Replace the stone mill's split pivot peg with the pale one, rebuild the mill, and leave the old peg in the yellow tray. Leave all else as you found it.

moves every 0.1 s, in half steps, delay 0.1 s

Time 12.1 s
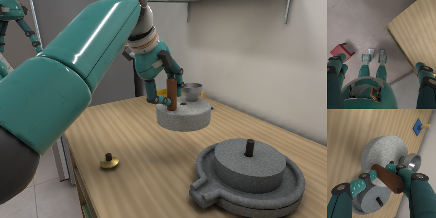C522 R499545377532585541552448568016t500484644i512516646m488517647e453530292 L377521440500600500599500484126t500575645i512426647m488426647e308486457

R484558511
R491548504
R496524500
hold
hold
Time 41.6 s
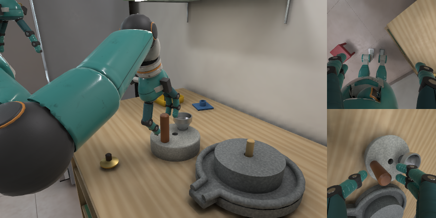C522 R496564381520594527555466576054t500464645i512535647m488535647e460530298 L377521440500600500599500484126t500575645i512426647m488426647e308486457

R500526500
R500510500
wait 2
Rt500504500i500496500m500496500
Rt500512500i500488500m500488500
Ri500488500m500488500
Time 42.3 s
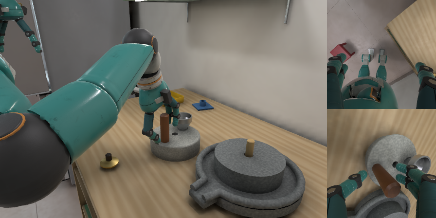C522 R496569381520594527554466577053t500464645i512535647m488535647e459533297 L377521440500600500599500484126t500575645i512426647m488426647e308486457

Rt500512500i500487500m500488500
Rt500512500i500487500m500488500
Rt500512500i500488500m500488500
Rt500506498i500495498m500495498
Rt500515493i500491495m500491495
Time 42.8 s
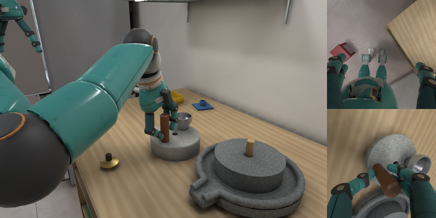C522 R496569381520594527555466577020t500480646i512517647m488517647e459533297 L377521440500600500599500484126t500575645i512426647m488426647e308486458

Rt500523487i500485492m500485492
Rt500525486i500484492m500483492
Rt500525486i500483492
Rt500527486i500480492m500480492
hold
R502496501504500498500
R500496500512500491500
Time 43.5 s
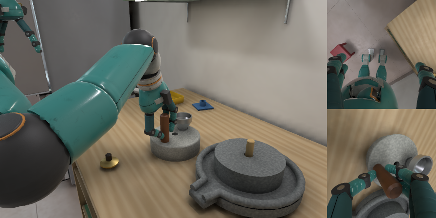C522 R496569381519594527555467577015t500483644i512514645m488515645e459533297 L377521440500600500599500484126t500575645i512426647m488426647e308486457

R498496496521500485500
R498496496525500482500
R498492496525500482500i500479490m500479490
R498476499517500487500
R500454500t500525488m500476489
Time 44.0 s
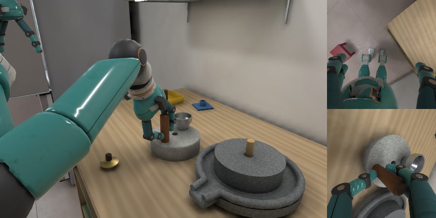C522 R496569380529586541550450570015t500484643i512516647m488517647e449542291 L377521440500600500599500484126t500575645i512426647m488426647e308486457

R500420500t500527487m500478490
R495386497
R495378497
R498392499
R498432499
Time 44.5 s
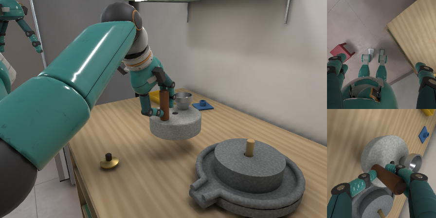C522 R496550380530586542550448570016t500483644i512515647m488517647e453531292 L377521440500600500599500484126t500575645i512426647m488426647e308486457

R498468499
hold
hold
R509472489507504497500
R521460477507512497500
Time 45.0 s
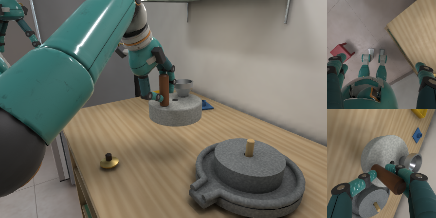C522 R496542380530586542550448570016t500483644i512515647m488517647e455527293 L377521440500600500599500484126t500575645i512426647m488426647e308486457

R539460458506522494500
R556472442504532493500
R567476435504536493500
R567476435506536494500
R564476436506536494500
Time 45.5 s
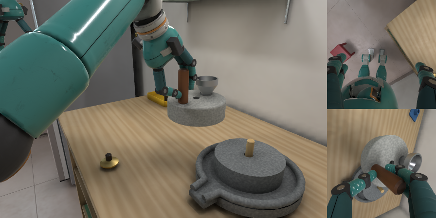C522 R509537369539586534564448557016t500483644i512515647m488517647e453523291 L377521440500600500599500484126t500575645i512426647m488426647e308486457

R564478436503536495500
R559480440501536494500e500496500
R553486448502532492500e500502500
R536502463502522492500e492512493
R518514478e489518491
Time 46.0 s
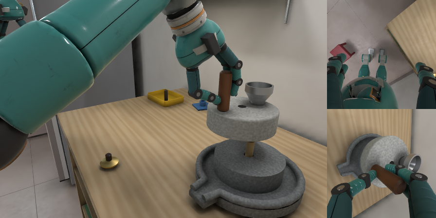C522 R526535352547586521579448534016t500483644i512515647m488517647e453520292 L377521440500600500599500484126t500575645i512426647m488426647e308486458

R502508492e487520490
Re493508496
hold
R496486500503500490500
hold
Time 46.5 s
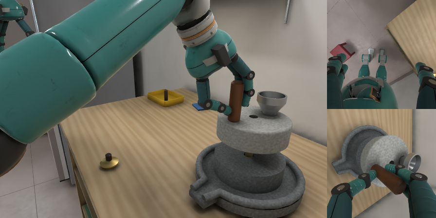C522 R529539349548586518580448531016t500483644i512514647m488517647e453522291 L377521440500600500599500484126t500575645i512426647m488426647e308486458

R496488500503500490500
hold
hold
R494486499502500492500
hold
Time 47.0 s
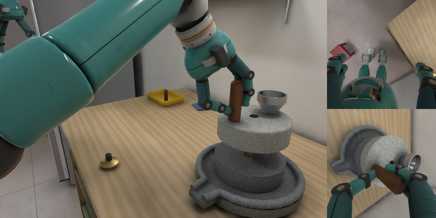C522 R530539349550585519579447530016t500483644i512514647m488517647e453522291 L377521440500600500599500484126t500575645i512426647m488426647e308486457

R496488500
R497492498
R497498498504500493500
R496506500
R496510500
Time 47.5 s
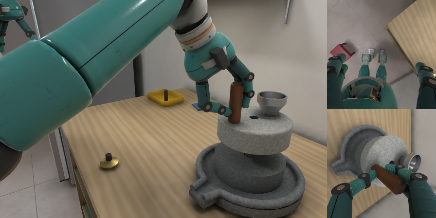C522 R530540349550584519579446530016t500483644i512514647m488517647e452523291 L377521440500600500599500484126t500575645i512426647m488426647e308486457

R496508500
R496500500
R496492500
hold
hold
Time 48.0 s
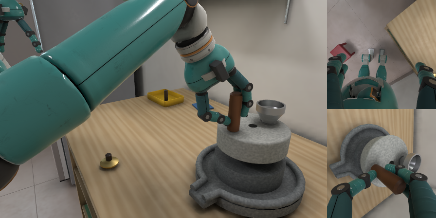C522 R530544349550584520579446530016t500483644i512514646m488517647e451526290 L377521440500600500599500484126t500575645i512426647m488426647e308486457

hold
hold
R496482500
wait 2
R494486499
hold
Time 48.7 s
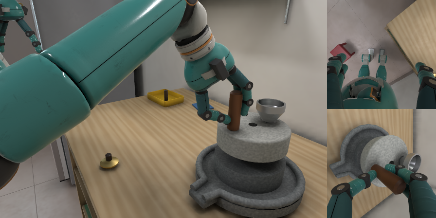C522 R529544349550584520579446530016t500483644i512514646m488517647e451525290 L377521440500600500599500484126t500575645i512426647m488426647e308486457

R496488500
R496500500501500494500
R496516500
R496524500
R497522501503500495500
R497510501
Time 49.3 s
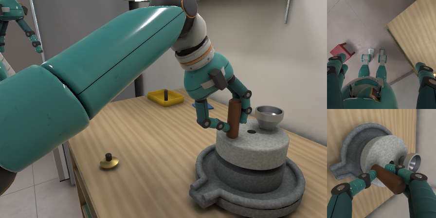C522 R529549349550585519579447530016t500483644i512514646m488517647e450528290 L377521440500600500599500484126t500575645i512426647m488426647e308486457

hold
hold
hold
R499502502496500511500t500517493i500488494m500486494
R501500503491500523500t500503499i500498499m500497499
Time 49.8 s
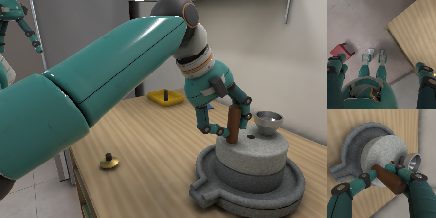C522 R530551349548585519580448530015t500483644i512514646m488517647e450529290 L377521440500600500599500484126t500575645i512426647m488426647e308486457

R502498501490500524500t500499500i500501500m500501500
R502492501491500523500t500497500i500503500m500503500
R500474500492500516500t500497500i500504500m500504500
R501456498496500511500t500494500i500509500m500508499
R499440497t500484501i500517500m500515499
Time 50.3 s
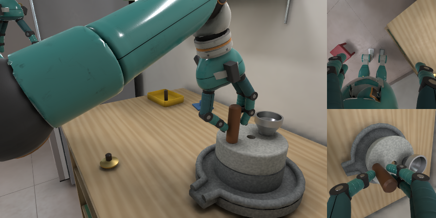C522 R530547350530595512588467534022t500479644i512517646m488520647e459519296 L377521440500600500599500484126t500575645i512426647m488426647e308486458

R498428499t500477501i500523500m500521499
R490418497i500520500m500518500e507464511
R481418493t500489500m500511500
R475434492
R475456492
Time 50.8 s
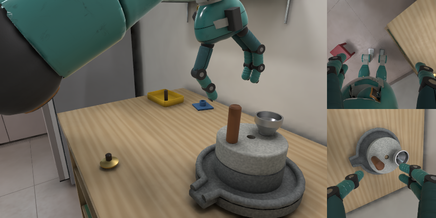C522 R527527348529595512589469534068t500457645i512542646m488542647e461509299 L377521440500600500599500484126t500575645i512426647m488426647e308486457

R483478494
hold
hold
hold
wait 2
R503504499
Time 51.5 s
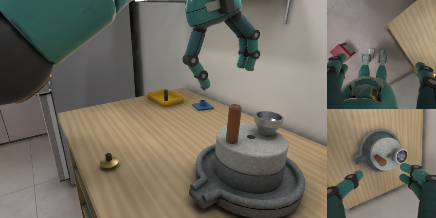C522 R524523348529595512589469533070t500456645i512543646m488543647e459506298 L377521440500600500599500484126t500575645i512426647m488426647e308486458

hold
hold
hold
hold
hold
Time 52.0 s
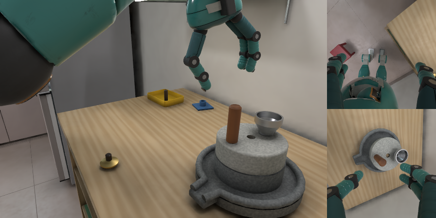C522 R524523347529595512589469533070t500456645i512543646m488543647e460506298 L377521440500600500599500484126t500575645i512426647m488426647e308486458

hold
hold
hold
hold
hold
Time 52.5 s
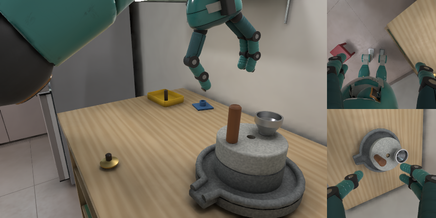C522 R524523347529595512589469533070t500456645i512543646m488543647e460506298 L377521440500600500599500484126t500575645i512426647m488426647e308486458

done
